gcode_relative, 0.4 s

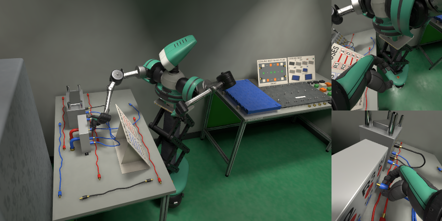R 566 -292 913, 31 -23 -92, -48 -87 6, 14, tips 14 30 125, 23 59 126, 6 59 126, -10 43 56, -22 42 51. L 254 291 1143, -35 20 -92, 32 94 9, 29, tips 15 -25 124, 24 -69 125, 7 -68 125, -10 -40 66, -21 -39 60. Base. Camera 1355 1002 2093, -65 -51 -56, -65 75 8

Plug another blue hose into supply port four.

T1 G91 G1 X7.1 Y-3.4 Z-0.8 A0.0 B0.1 C-3.1 S0.0
T1 M100 (thumb) 0.1 4.6 -1.8
T1 M100 (index) 0.3 -3.2 -1.8
T1 M100 (middle) 0.0 -2.0 -1.1
T2 G91 G1 X0.0 Y0.0 Z0.0 A0.0 B0.0 C0.0 S29.2
